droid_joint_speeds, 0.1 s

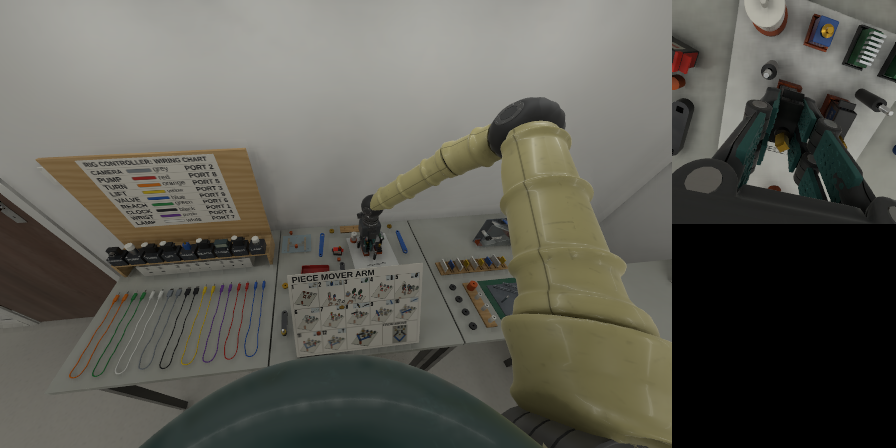R joints 108 24 29 94 -67 -38 44, 763 -203 64, 0 0 -100, 10 -100 0, 19. Torso joints 775. Base. Head -5 45. Camera 131 -8 845, 70 -6 -71, -9 -100 0

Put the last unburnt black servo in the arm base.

[-0.02, -0.01, 0.00, -0.02, 0.00, 0.00, 0.00, 1.00, -0.004, 0.000, 0.000, 0.00, 0.00, 0.00]
